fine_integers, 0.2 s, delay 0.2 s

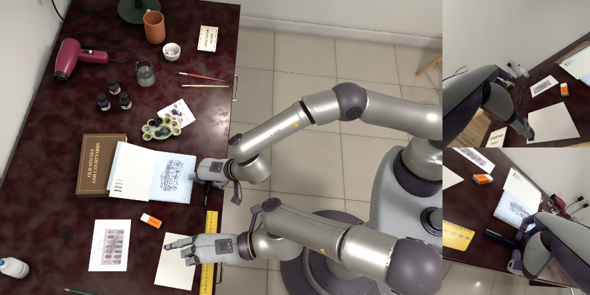R 655 24 -6, 1 -7 -100, 100 -10 2, 2, tips 17 32 114, 25 69 115, 6 32 85, -11 28 76. L 643 275 147, 44 15 -89, -84 -28 -47, 72, tips 17 12 135, 28 -115 137, 5 -37 98, -11 -31 89. Camera 587 462 1121, 5 -45 -89, -97 -23 7
65472,2393,-628,22823,20720,-582,196,1720,3227,11431,2471,6900,11476,550,3246,8499,-1090,2791,7610,64262,27546,14742,-22090,15910,-3941,7166,1672,1241,13549,2838,-11475,13731,550,-3673,9834,-1089,-3076,8854

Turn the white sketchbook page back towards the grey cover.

65474,2395,-429,22824,20720,-581,602,1726,3087,11318,2502,7074,11461,550,3628,9691,-1088,3049,8733,64264,27546,14746,-22089,15909,-3942,5648,1672,-59,13649,2738,-10375,13831,550,-3604,9913,-1094,-3070,8837
